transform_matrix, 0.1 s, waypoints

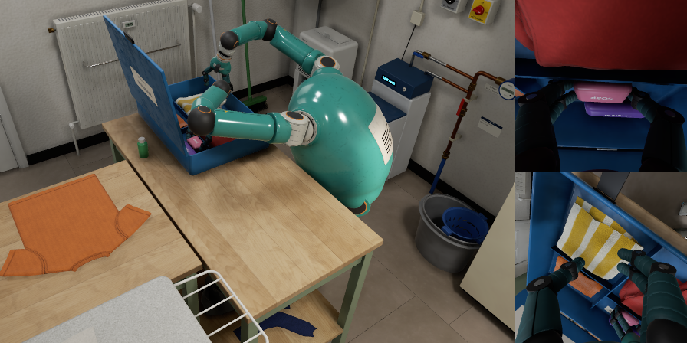R 531 -38 931, 31 0 -95, -95 0 -31, 47, tips 0 -33 146, 12 31 147, -12 31 147. L 479 235 835, 28 41 -87, -83 57 0, 69, tips 0 45 145, 12 -42 147, -12 -42 146. Base. Camera -235 1530 1925, 25 -72 -64, -93 -36 4
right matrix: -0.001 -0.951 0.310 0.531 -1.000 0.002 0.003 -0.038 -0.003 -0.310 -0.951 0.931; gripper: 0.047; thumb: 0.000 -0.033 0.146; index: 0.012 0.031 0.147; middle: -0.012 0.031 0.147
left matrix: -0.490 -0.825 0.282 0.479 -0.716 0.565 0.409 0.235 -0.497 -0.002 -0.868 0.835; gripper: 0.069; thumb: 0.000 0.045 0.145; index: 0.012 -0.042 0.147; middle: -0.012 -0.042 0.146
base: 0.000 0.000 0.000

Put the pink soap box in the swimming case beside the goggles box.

right matrix: -0.001 -0.951 0.310 0.531 -1.000 0.002 0.003 -0.037 -0.003 -0.310 -0.951 0.931; thumb: 0.000 -0.032 0.146; middle: -0.012 0.030 0.147
left matrix: -0.496 -0.820 0.285 0.480 -0.712 0.572 0.406 0.235 -0.497 -0.002 -0.868 0.835; gripper: 0.073; thumb: 0.000 0.047 0.145; index: 0.012 -0.044 0.147; middle: -0.012 -0.044 0.146
